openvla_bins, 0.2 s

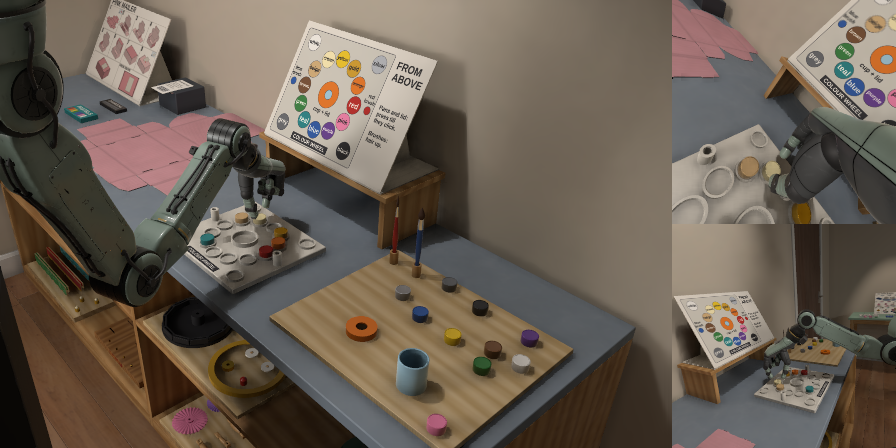R -174 -41 1567, 0 84 54, 45 -48 75, 18, tips 20 30 148, 20 80 150, 8 54 76, -13 52 67. Base. Camera 831, 2 -86 -51

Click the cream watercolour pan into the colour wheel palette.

141 117 106 129 124 125 48 128 128 128 128 130 128 128 127 133 128 126 132 128 128 128
